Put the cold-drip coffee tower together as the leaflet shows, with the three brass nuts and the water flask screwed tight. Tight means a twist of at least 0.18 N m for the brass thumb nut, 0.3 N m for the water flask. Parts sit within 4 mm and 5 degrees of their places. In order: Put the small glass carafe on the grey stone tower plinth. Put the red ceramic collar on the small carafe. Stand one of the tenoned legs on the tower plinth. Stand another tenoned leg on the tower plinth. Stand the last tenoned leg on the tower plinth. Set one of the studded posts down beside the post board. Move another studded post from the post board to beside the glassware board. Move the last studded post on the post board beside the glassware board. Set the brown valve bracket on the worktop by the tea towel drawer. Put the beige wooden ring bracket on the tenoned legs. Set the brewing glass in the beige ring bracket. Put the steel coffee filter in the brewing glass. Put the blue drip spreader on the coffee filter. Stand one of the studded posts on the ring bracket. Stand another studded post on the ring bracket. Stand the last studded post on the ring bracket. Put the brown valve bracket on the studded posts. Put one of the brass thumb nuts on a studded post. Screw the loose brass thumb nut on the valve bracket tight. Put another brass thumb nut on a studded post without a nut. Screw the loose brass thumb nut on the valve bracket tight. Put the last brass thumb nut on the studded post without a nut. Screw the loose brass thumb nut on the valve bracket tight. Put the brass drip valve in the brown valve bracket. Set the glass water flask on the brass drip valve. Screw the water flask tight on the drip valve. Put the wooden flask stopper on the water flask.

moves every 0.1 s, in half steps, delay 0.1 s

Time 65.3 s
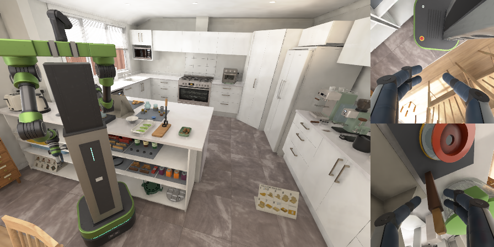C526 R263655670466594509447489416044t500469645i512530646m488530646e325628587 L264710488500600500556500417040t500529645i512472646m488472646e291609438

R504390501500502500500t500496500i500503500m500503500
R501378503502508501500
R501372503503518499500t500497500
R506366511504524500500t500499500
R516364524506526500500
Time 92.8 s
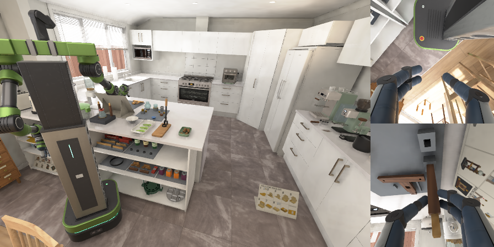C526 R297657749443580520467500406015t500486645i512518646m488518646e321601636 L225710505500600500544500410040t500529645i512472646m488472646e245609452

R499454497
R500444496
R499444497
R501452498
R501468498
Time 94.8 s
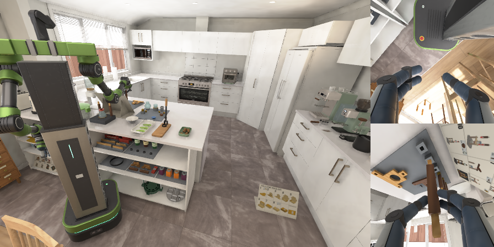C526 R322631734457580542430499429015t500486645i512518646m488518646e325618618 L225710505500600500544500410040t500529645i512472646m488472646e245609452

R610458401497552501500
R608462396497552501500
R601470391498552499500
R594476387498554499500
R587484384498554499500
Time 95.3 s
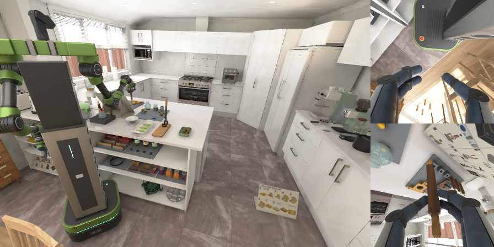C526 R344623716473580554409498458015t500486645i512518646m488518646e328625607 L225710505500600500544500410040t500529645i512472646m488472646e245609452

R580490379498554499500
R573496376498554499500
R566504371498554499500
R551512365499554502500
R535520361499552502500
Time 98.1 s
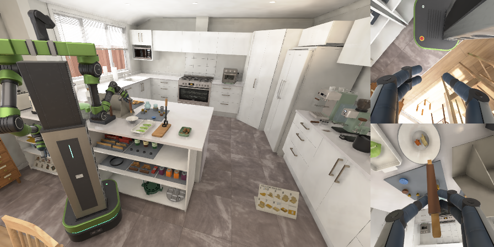C526 R357634651524581554410498543015t500486645i512518646m488518646e318636557 L225710505500600500544500410040t500529645i512472646m488472646e245609452

B502520492
B504531488
R487494495 B505540484
B506548481
B506556478
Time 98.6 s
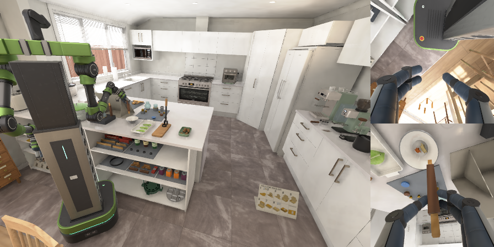C526 R351634644526581553411498546015t500485645i512517646m488517646e309636551 L215709503499600500541500409040t500529645i512472646m488472646e232609450

B507562475
B508566473
B509569472
B509570471
B509569472
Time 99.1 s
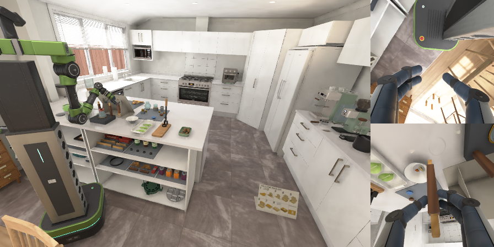C526 R331634627530581551416498554015t500485645i512517646m488517646e281636539 L182710498500600500533500406040t500529645i512472646m488472646e195609444

B509567473
B508563475
B507557476
B506550479
B505542483
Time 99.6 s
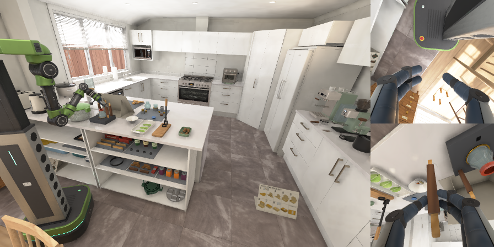C526 R308634612535580548421498562015t500485645i512517646m488517646e250636528 L148710498500600500524500403040t500529645i512472646m488472646e156609443

B504533487
B503522491
B501512495
hold
hold
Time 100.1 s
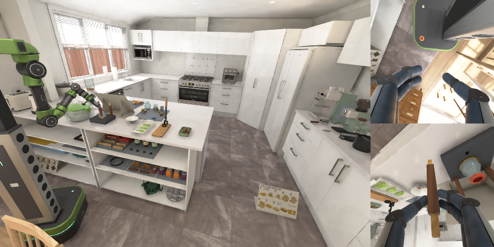C526 R297634606537580546424498565015t500485645i512517646m488517646e236636525 L132710498500600500519500402040t500529645i512472646m488472646e138609443

hold
hold
hold
R492498503500498500500
R480506518500492500500
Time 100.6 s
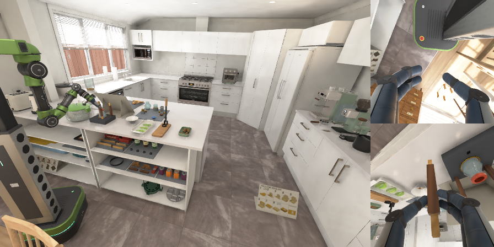C526 R298634605537581546424498565015t500485645i512517646m488517646e236636525 L133710498500600500519500402040t500529645i512472646m488472646e138609443

R465514540500484500500
R445520562500474500500
R429522577500468500500
R418518584500464500500
R410514585500464500500
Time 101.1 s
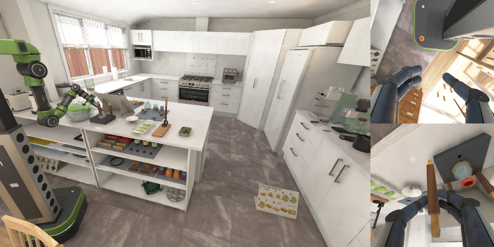C526 R291637613532581550417498556015t500485645i512517646m488517646e237636525 L133710498500600500519500402040t500529645i512472646m488472646e138609443

R412512586502464501500
R420514582502466501500
R440520565502470501500
R461526545500476500500
R477526525500482500500
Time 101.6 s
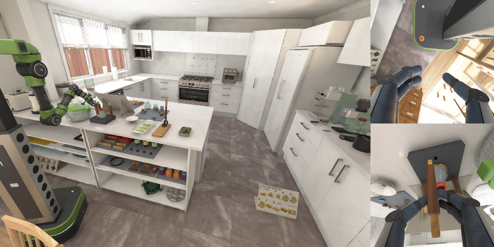C526 R275640630520580556407498536015t500485645i512517646m488517646e238636530 L133710498500600500519500402040t500529645i512472646m488472646e138609443

R487522512
R493514506502494501500
R497508503502496501500
hold
R497502501
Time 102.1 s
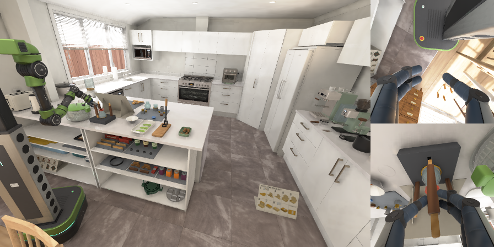C526 R272644633515580558404498528015t500485645i512517646m488517646e238636529 L133710498500600500519500402040t500529645i512472646m488472646e138609443

hold
hold
hold
R502508501500502500500
R504518501500506500500
R504526501
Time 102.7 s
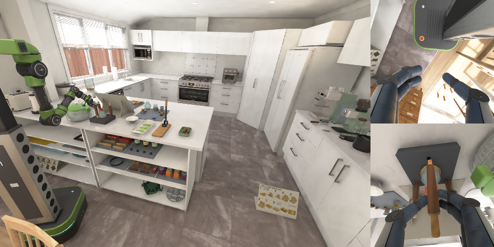C526 R272645634515580558404498528015t500485645i512517646m488517646e238636529 L133710498500600500519500402040t500529645i512472646m488472646e138609443

R502526501
R502524501
R500518500
R500512500
hold
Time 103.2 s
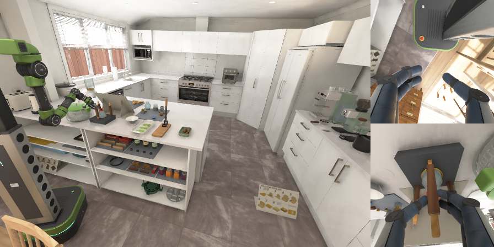C526 R272649634516580557405498530015t500485645i512517646m488517646e238636528 L133710498500600500519500402040t500529645i512472646m488472646e138609443

hold
hold
hold
R501512498
R501524498
R501532498
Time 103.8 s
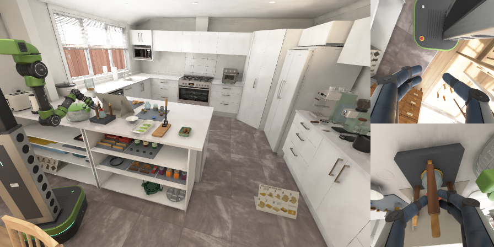C526 R272651634516580557405498530015t500485645i512517646m488517646e238636527 L133710498500600500519500402040t500529645i512472646m488472646e138609443

R500530500
R500526500
R500522500
R500514500
hold
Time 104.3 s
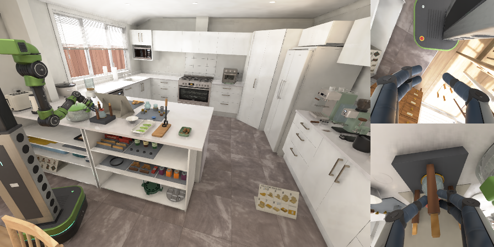C526 R272656634517580558405498530015t500485645i512517646m488517646e238636525 L133710498500600500519500402040t500529645i512472646m488472646e138609443

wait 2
R502506501498500499500t500508497i500491497m500491497
Rt500503499i500497499m500497499
Rt500499500i500501500m500501500
Rt500498500i500502500m500502500
Rt500497500i500503500m500503500
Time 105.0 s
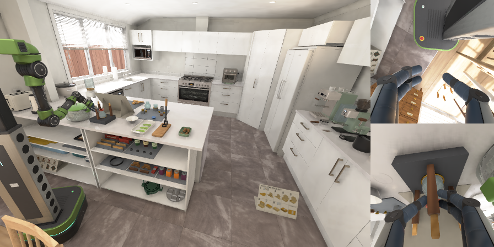C526 R272657634517580557405498530017t500484646i512518646m488518646e238636525 L133710498500600500519500402040t500529645i512472646m488472646e138609443

Rt500496500i500504500m500504500
Rt500487500i500512500m500512500
Rt500488500i500509500m500509500
Rt500491500
hold
